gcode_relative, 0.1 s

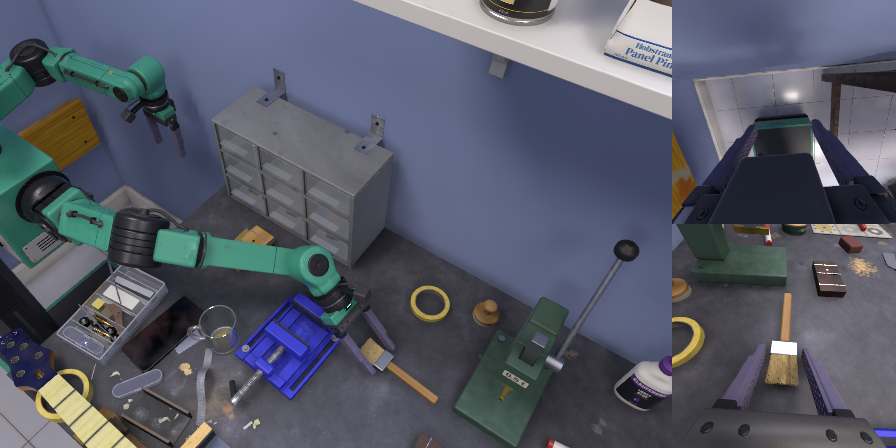R 236 -838 765, -5 -72 -69, -100 7 0, 52. L 434 -43 724, 0 0 -100, 0 -100 0, 80. Camera -156 -1008 1704, 51 35 -79, 58 -81 1

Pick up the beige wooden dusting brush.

T1 G91 G1 X0.0 Y0.3 Z-0.2 A0.0 B0.0 C0.0 S12.3
